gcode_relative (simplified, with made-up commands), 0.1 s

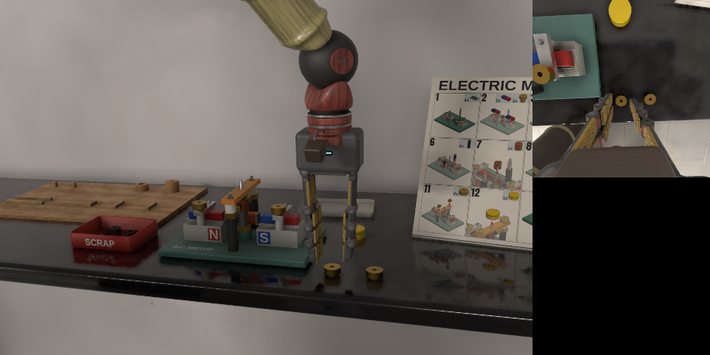R 306 -627 48, 0 0 -100, -28 -96 0, 35. Camera -516 -565 376, 97 4 -26, 3 -100 -5

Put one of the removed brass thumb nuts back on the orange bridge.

G91 G1 X-0.2 Y-0.3 Z-3.3
